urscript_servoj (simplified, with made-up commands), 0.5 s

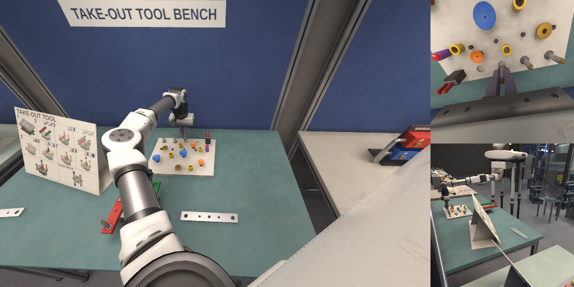R joints -9 94 102 56 80 82 -15, 876 -213 70, 1 0 -100, 52 86 0, 11. Torso joints 683. Base. Camera 242 -40 628, 62 -35 -70, -49 -87 0
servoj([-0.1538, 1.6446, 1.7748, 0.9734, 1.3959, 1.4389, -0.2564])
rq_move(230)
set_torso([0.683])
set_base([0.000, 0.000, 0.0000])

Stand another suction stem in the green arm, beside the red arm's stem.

servoj([-0.4544, 1.7866, 1.7020, 1.4471, 1.3406, 1.4666, -0.4229])
rq_move(255)
set_base([0.000, 0.000, 0.0001])
